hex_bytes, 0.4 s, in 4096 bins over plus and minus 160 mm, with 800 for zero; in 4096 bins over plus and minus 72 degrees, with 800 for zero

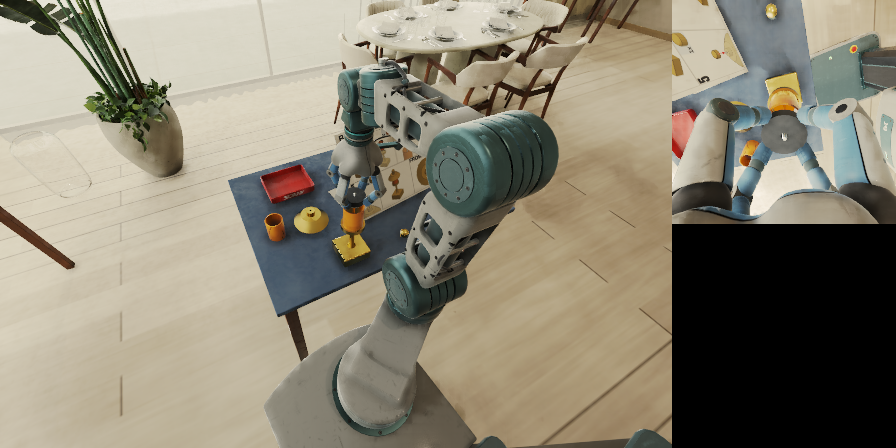R 46 492 507, 0 100 0, -54 0 -84, 49, tips 0 -34 156, 35 0 157, 0 34 157, -34 0 157. Base. Camera 744, 0 77 64, 100 0 0

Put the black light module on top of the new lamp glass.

807809874800800800C8E8008008007FC7F380080D7FE8027F67F380B800800800
